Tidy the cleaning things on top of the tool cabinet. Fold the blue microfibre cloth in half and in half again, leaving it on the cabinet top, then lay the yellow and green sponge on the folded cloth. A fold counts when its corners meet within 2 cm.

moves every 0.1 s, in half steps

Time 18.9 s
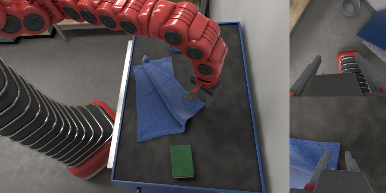C560 R524672333500600501571500429034e481589353 L436632515500600500564500423080e390568499

R498500500
hold
hold
R498498500
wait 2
R477478523495510509500
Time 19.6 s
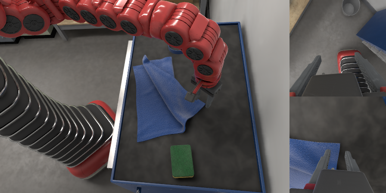C560 R524672333500600501570500429034e481589353 L436632515500600500564500423080e390568499

R457460549489522521503
R441454571485528526500e500488583
R431464582484530528505e497488586
R427474585482530528500e495492590
R422482587482530528500e493488586
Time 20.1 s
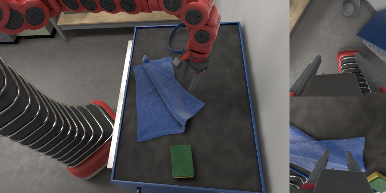C560 R510665349480598491552503415039e479587370 L436632516500600500564500423080e390568499

R420486593481530526500e489494589
R419492595479530524504e485494589
R415496596475532523500e483492589
R415498598473530521500e485494587
R415500600474528517500e477502588
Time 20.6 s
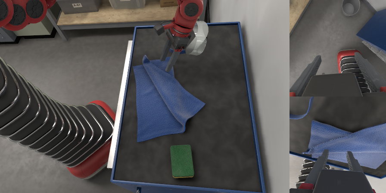C560 R492664371461590481531493405043e474585390 L436632516500600500564500423080e390568499

R415504598472528515500e477504584
R415512596472528511500e472512581
R420514589473526509500e466520578
R446510560481518504500e479522554
R472504527e493514525
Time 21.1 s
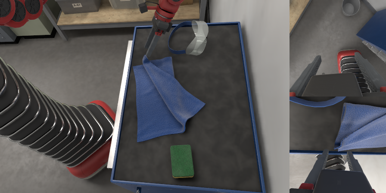C560 R477667390451583472514476404043e466587408 L436632516500600500564500423080e390568498

Re503504504
hold
hold
R491514495500500502500
R483532492e511510491
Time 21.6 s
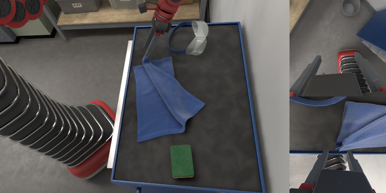C560 R476669390450582472514476404043e466588408 L436632516500600500564500423080e390568499

R477544487499500504500e514510486
R479542487499500504500e516510486
R487528490
hold
R498500500
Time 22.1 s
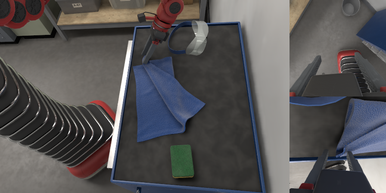C560 R473676388448581472514475404043e468590406 L436632516500600500564500423080e389568499

R498498500500500498460
R498498500500500498460
R498498498500500500460
R498496498500500500468
hold
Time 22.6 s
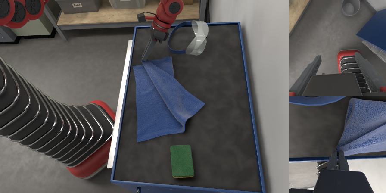C560 R473676388449581472514475404002e468590406 L436632516500600500564500423080e390568499

hold
hold
hold
R501472496492494499500
R503448492482488498500
R501434492474484497500
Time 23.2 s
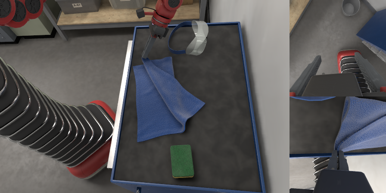C560 R473671387451580464518469407002e466588409 L436632516500600500564500423080e390568499

R495434489470482498500
R491444491468480498500
R493458493470480498500
R495474495478486497500
hold
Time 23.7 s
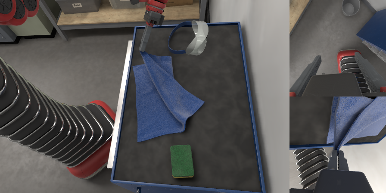C560 R472661386459571443529450418002e458587421 L436632516500600500564500423080e390568499

hold
hold
hold
R477512493497502506500
R459522491493504511500
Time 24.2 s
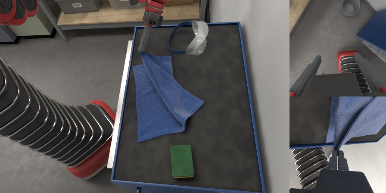C560 R470662386457569442529450419002e457588421 L436632516500600500564500423080e390568499

R463518491
R480506495
hold
R498498498
hold
hold
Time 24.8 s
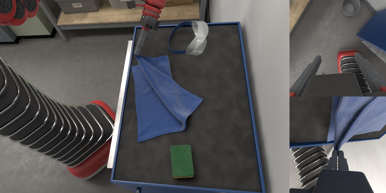C560 R467664385455567441530449419002e457591421 L436632516500600500564500423080e390568499

hold
hold
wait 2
R492522501e512506500
R487544504e516516500
R487558506e518528502
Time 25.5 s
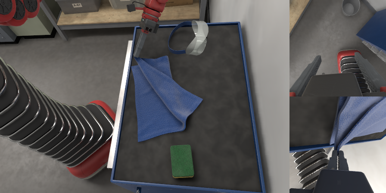C560 R465669386454566440530448420002e458592421 L436632516500600500564500423080e390568498

R493554505502498498514e507532505
R494532503
R496508503502500498522
R499494504502500498500
R505486507
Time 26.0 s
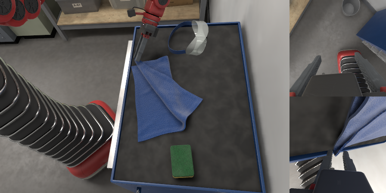C560 R465675387455567441530449419024e459596422 L436632516500600500564500423080e389568498

R514472516502498498500
R525456521506496499500
R542446499516492502500
R561448463528486506504e537448450
R580464428538480505500e542466425
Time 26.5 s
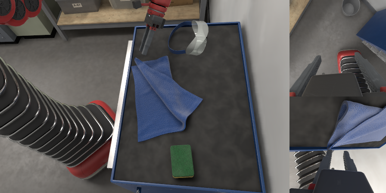C560 R475665386458573447536460416028e462587419 L436632516500600500564500423080e390568499

R592478409544476504504e543486413
R598492398546472500500e542502405
R600502396547468496503e545504397
R600508398546464490500e542508394
R602512398544462483500e536508390
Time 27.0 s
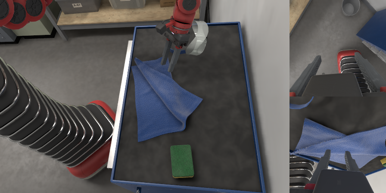C560 R498664364469590469556491418034e472585396 L436632516500600500564500423080e390568498

R600518396543460477500e531514383
R598524398544458473500e528518373 Le506496501
R597532402542456469500e525522368 Le506494501
R590536411538458469500e520524372 Le508496501
R558526439525472477500e511518411
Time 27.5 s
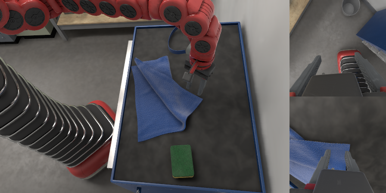C560 R520671341494600494579501439034e479589367 L436632515500600500564500423080e389567498

R526514471512486485500 Le504498501
Re499502492
hold
hold
hold
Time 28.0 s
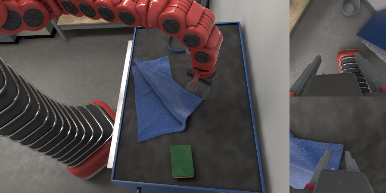C560 R522672340498600497581500442034e479589361 L436632516500600500564500423080e390567498

R498520500
R496540501502498498500
R496540499
R496526499
R496518499
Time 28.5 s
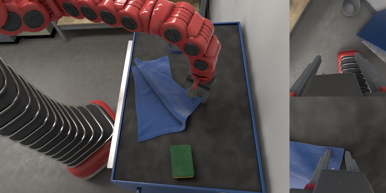C560 R522679340499600498582500442034e480592360 L436632515500600500564500423080e389567498

R496514501500500500492
R494508503
R491502505500500500490
R489500505500500498490
R489500505500500500490
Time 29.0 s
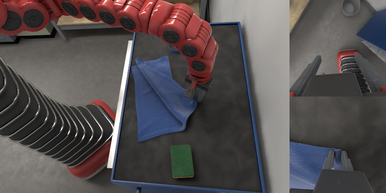C560 R520681341499600498582500442016e479593360 L436632516500600500564500423080e390567498

R491502505500500500492
R491502505500500500493
R491502505
R490502503
R492500503
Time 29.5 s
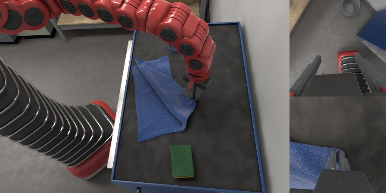C560 R519681342499600498582500442006e478592362 L436632516500600500564500423080e390567498

R494498501
hold
hold
hold
R487470506495496507500
R480440514488492513500
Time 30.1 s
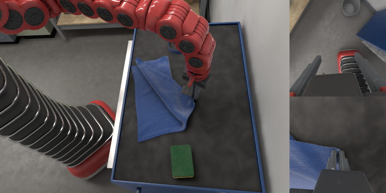C560 R518678342497600497583501444005e477592363 L436632515500600500564500423080e389567498

R469410518481486520500
R458398517479484524500
R448394512476484527500
R441400505476484529500
R436414498476484531500
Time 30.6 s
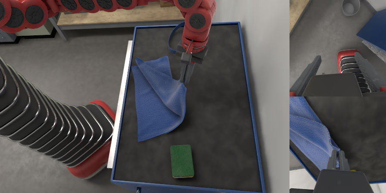C560 R508656345481596478588507454005e475588376 L436632516500600500564500423080e390567498

R431428491476486531500e501446557 Le504500499
R430446483474488533500e499444552
R428462479476486533500
R430484467479488536500
R429504459488494535500e508522497 Le504498501
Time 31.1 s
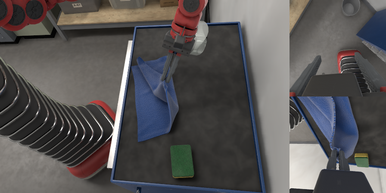C560 R493647340461583460589522460005e474583386 L436632516500600500564500423080e389567498

R428530448502500534500e517514462 Le504500501
R429550443514506530500
R439568440524508521500
R447578443526506515500
R458580450525504507500
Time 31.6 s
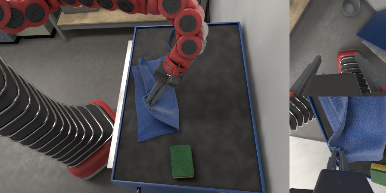C560 R479662327444578472581544462005e478587371 L436632515500600500564500423080e389567498

R467578457520502501500
R478568467516500498500
R485556474513498496500
R492532483
hold
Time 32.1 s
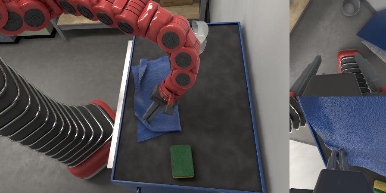C560 R475675321444581480581548467005e478592357 L436632515500600500564500423080e390567499

hold
hold
hold
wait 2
R496496501
hold
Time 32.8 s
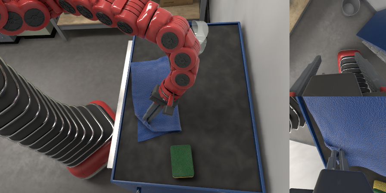C560 R475675321445581480582547467005e478592357 L436632515500600500564500423080e390567498

hold
hold
R495468493500500502500
R493444489501502504500
R495448491
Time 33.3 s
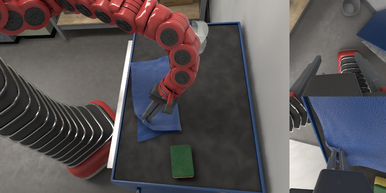C560 R475670320444581480581548467005e477589357 L436632515500600500564500423080e390567498

hold
hold
L498498500
hold
R498494498
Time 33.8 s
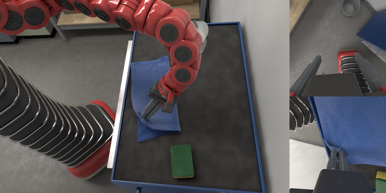C560 R475667320443580481581549466005e478588357 L436632516500600500564500423080e390567499

R503484490
R508476483
R506480485
R503490492498498498500
hold
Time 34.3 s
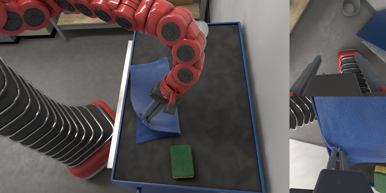C560 R476664317444580481581549466005e478586355 L436632515500600500564500423080e390567499

hold
R498496502500500500500
hold
R498498500
hold
R494512499
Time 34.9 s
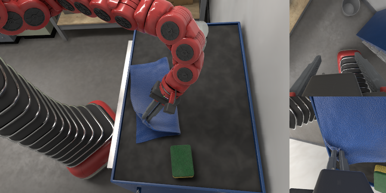C560 R476664317444580480581548466005e478586356 L436632515500600500564500423080e390567498

R488532500
R484548500
R484552502500500500521
R486538502
R492516501500500500529
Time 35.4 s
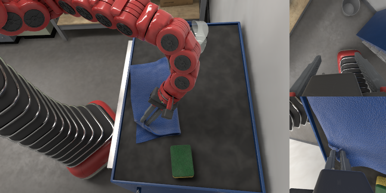C560 R474674317443580480581549466018e478592355 L436632515500600500564500423080e390567499

R498496502
R502488502
R511474505
R521456509
R525446507494508497500
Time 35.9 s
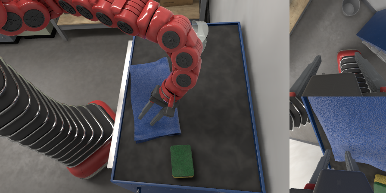C560 R476670318444580480581548466034e479590355 L436632515500600500564500423080e390567499

R518446502487522490500
R515458492482538484503
R512470481478548479504
R512486471477554477500
R514498468477556475500
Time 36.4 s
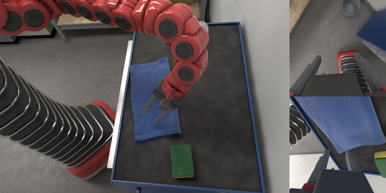C560 R480662316449585484572532438038e478588354 L436632516500600500564500423080e390567498

R516508468477556475500e495494463 Le504496501
R516516472481558475500e495488457
R513522475483558478500e493494463
R511524477485560478503
R511528479485560478500
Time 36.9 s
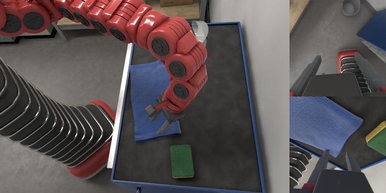C560 R484666310460591492539509408038e476587345 L436632515500600500564500423080e390567498

R510530483486562480500
R505524489490548485500
R499512494
hold
R498498500500502500500
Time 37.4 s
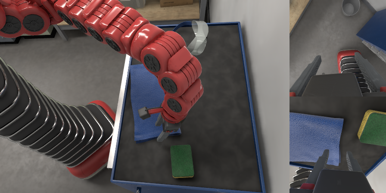C560 R486671307467594497509500400041e474590341 L436632515500600500564500423080e390567498

hold
R496498499
hold
hold
hold
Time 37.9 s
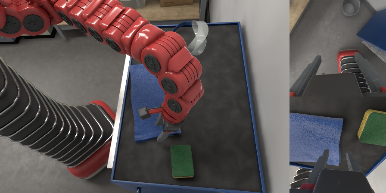C560 R486671307467594497508500400041e474590341 L436632515500600500564500423080e390567498

R496516516501498496500
R494534528501498494500e490494517
R495538526501498494500
R496528514
R500520502
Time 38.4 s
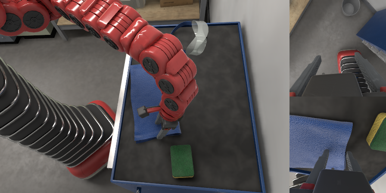C560 R485678311470595497509500400041e473590342 L436632515500600500564500423080e390567498

R498518500500500498489
R497510506
R497504510500500500490
R496502512500500500490
R496502514500500500490e501496508
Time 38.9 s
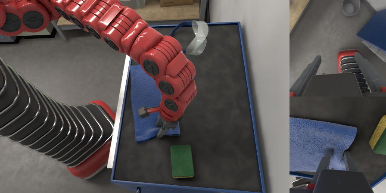C560 R485680312470595497509500400030e473591343 L436632516500600500564500423080e390567498

R496502514500500500490e499486504
R496502512500500500490e502482496
R497502508498500500490e501480496
R497500508500500500490e500486498
R497500508500500500491e500490498
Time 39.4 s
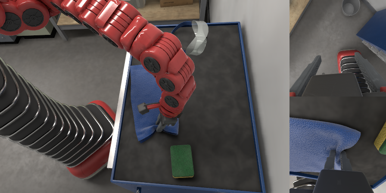C560 R485680315470595497510500400011e473587342 L436632515500600500564500423080e390567498

R498498502500500500494e501492496
R498498500500500500494
R498498500500500498494
hold
hold
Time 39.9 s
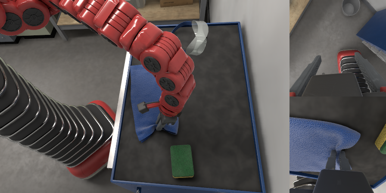C560 R485679315470595497510500400008e472586342 L436632516500600500564500423080e390567498

hold
hold
hold
R496474503488502513500e519516543
R494446513479502524500e531524576
R496422528468500526500e529516605
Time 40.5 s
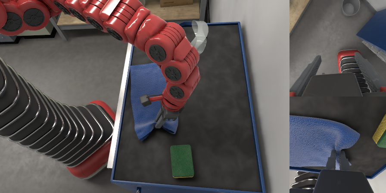C560 R485674317462592490509493401008e474587348 L436632515500600500564500423080e390567498

R497414542465496524500
R492412549461496521500e511500616
R491414553459494519500e505506622 Le504500501
R490420559458492517500e496510625
R490426565456490515500e490504626 Le504502501
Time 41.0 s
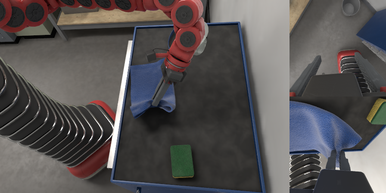C560 R484655329451578461517465408007e475588374 L436632516500600500564500423080e390566498

R489440573456488513500e484508625
R488454579459488509500e479508618 Le506506501
R488476591464488501500e469514615
R487504601468488496500e466514609
R489530603475490489500e461520598
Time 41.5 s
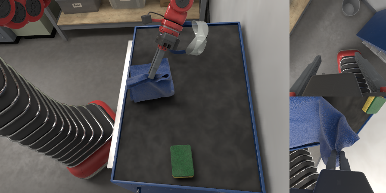C560 R482650349455562435525439425007e468590401 L436632516500600500564500423080e390567499

R488560595482490484500e463530582
R488582579488490480500e466536564
R492592565491490477500e471540553
R492586545493492479500
R496568528496492481500e478538527
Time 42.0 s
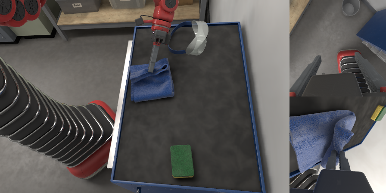C560 R480669365470560426520428434007e460598416 L436632516500600500564500423080e390567498

R496540512500496488500e493520511
R498516504501498494500
hold
hold
hold
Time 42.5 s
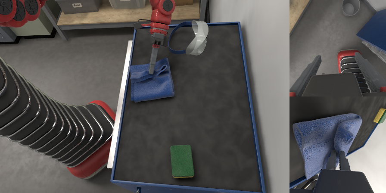C560 R480672367473561425519427434007e458601418 L436632516500600500564500423080e390567499

R497490508
R496484516
R498492516
R499506510
R498510504
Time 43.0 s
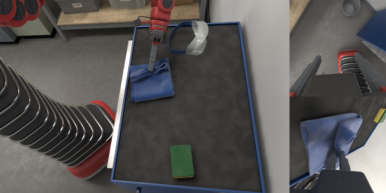C560 R479672369473561425519427434007e458600419 L436632516500600500564500423080e390567498

hold
hold
hold
R499486510
R500480518
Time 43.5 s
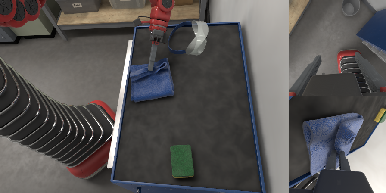C560 R479671371473561426519427434007e458600420 L436632516500600500564500423080e390567498

R499490520
R497506510
R496512501
hold
hold
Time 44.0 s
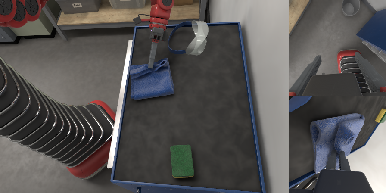C560 R479672373473561425519427434007e458601422 L436632516500600500564500423080e390567498

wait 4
R500496498
hold
hold
R498498498
hold
hold
R498494498500500500515
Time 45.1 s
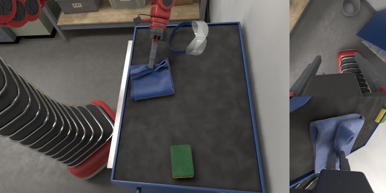C560 R480672373473561425519427434007e458601422 L436632516500600500564500423080e390567498

R498492500500500500523
R498494504
R496496512
R494498530500498498500
R494496548
